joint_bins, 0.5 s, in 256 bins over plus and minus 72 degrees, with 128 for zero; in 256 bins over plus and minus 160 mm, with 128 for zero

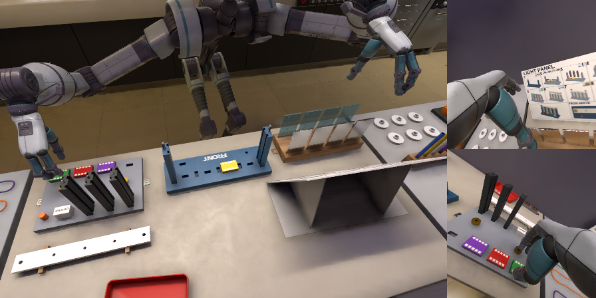R joints 20 65 53 101 69 -87 0, 546 -760 72, 3 1 -100, 98 -18 3, 46, tips 21 25 153, 30 91 155, 6 91 155. L joints 125 47 -56 111 55 -99 66, 790 200 281, 23 -9 -97, -95 -24 -20, 119, tips 21 14 152, 30 -130 154, 6 -130 154. Torso joints 279. Camera 1136 -459 669, -57 27 -78, 40 91 2

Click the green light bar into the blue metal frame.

127 124 126 123 126 133 121 100 128 128 128 128 128 128 128 128 128 128 128 128 128 128 128 128 255 128 128 128 128 128 128 128 128 128 128
